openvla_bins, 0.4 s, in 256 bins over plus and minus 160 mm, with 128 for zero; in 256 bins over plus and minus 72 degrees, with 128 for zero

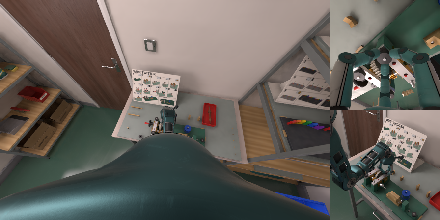R 13 82 871, 0 50 87, 14 86 -49, 22, tips 0 -20 152, 16 9 151, -18 10 151. Base. Camera 919, 0 -50 -87

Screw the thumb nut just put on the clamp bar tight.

128 128 128 128 128 129 49 128 120 131 137 133 132 119 133 132 128 128 128
